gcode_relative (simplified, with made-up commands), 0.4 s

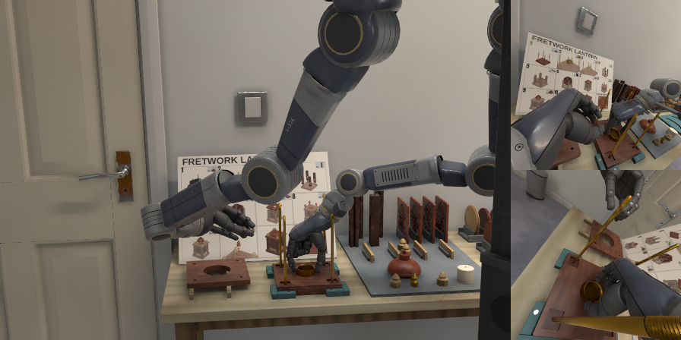R 467 30 32, -1 0 -100, 68 74 0, 25, tips 16 19 125, 16 73 126, 6 45 63, -10 42 56, -22 41 51. L 503 167 146, -36 -79 -49, -83 51 -22, 11, tips 15 -34 124, 21 -60 126, 4 -60 125, -12 -60 122, -28 -62 109. Base. Camera -661 887 581, 82 -53 -21, -54 -84 -3

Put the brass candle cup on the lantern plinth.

T1 G91 G1 X-0.6 Y-0.1 Z0.2 A0.0 B0.0 C0.0 S28.7
T1 M100 (thumb) -0.1 -20.9 4.4
T1 M100 (index) -2.1 22.1 4.5
T2 G91 G1 X0.0 Y0.0 Z0.0 A0.0 B0.0 C0.0 S10.5
